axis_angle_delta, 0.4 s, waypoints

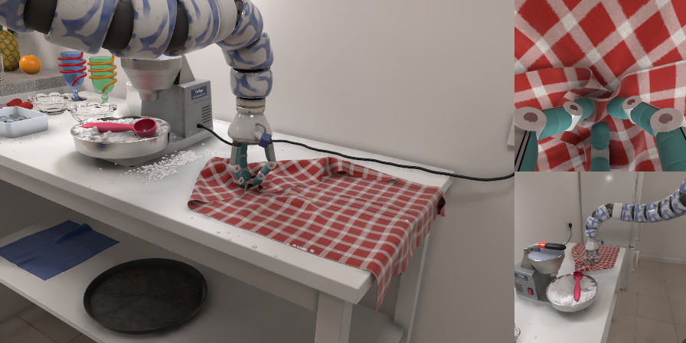R 644 -362 21, 0 0 -100, -39 92 0, 17, tips 0 -17 147, 14 8 147, -15 8 147. Camera -137 -893 406, 78 51 -36, 56 -83 3

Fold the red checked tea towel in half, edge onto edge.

position: 0.0 0.1 0.0; gripper: 0.0; thumb: 0.0 0.8 0.0; index: -0.8 -0.5 -0.1; middle: 0.9 -0.5 -0.1
